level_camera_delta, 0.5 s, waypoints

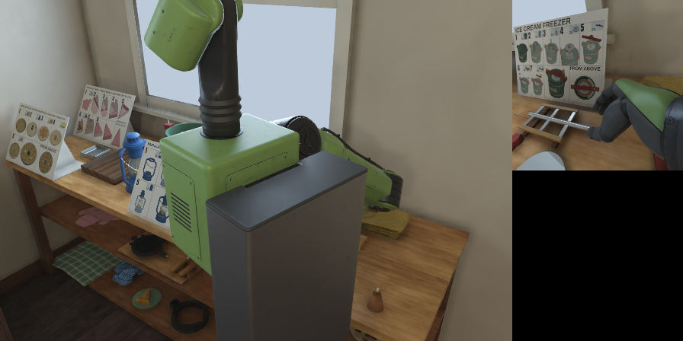R 201 835 1289, -54 77 35, 55 0 84, 33, tips 15 23 124, 23 71 125, 6 71 125, -10 40 66. Base. Camera 918, -1 46 89, 100 2 0

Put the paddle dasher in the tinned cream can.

R501552501502503499500t500500500i500500500m500499500r500500501 B500500500
